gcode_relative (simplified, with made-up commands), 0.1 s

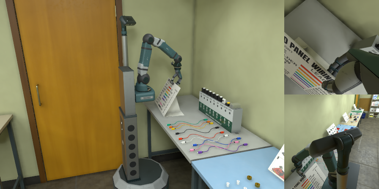R 379 77 257, -60 7 -80, 79 -10 -61, 19, tips 16 30 125, 21 63 126, 4 64 125. Base. Camera -444 -1901 812, 24 93 -30, 97 -26 -3

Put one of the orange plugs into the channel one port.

G91 G1 X0.0 Y0.0 Z0.0 A0.0 B0.0 C0.0 S9.2
M100 (thumb) -2.0 -13.6 3.9
M100 (index) 0.0 8.3 2.8
M100 (middle) 0.0 3.2 2.0
